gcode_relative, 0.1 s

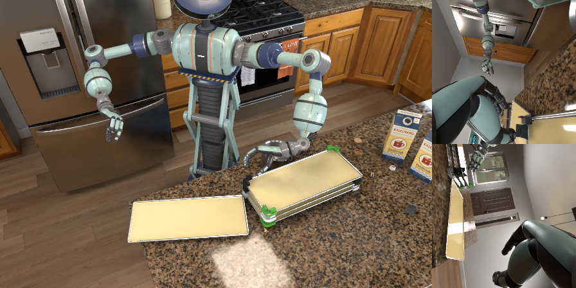R 620 -201 213, 82 21 -54, 10 87 48, 20, tips 15 22 124, 15 71 126, 6 44 74, -10 40 66. L 521 381 137, 67 -36 -65, 22 93 -28, 37, tips 15 -21 124, 21 -73 125, 4 -73 125, -13 -73 122. Camera 1495 622 1168, -69 -28 -67, -36 93 -2

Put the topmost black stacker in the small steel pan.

T1 G91 G1 X0.0 Y0.0 Z0.0 A0.0 B0.0 C0.0 S19.9
T2 G91 G1 X2.8 Y-1.5 Z-3.0 A-0.4 B0.1 C-0.3 S37.4
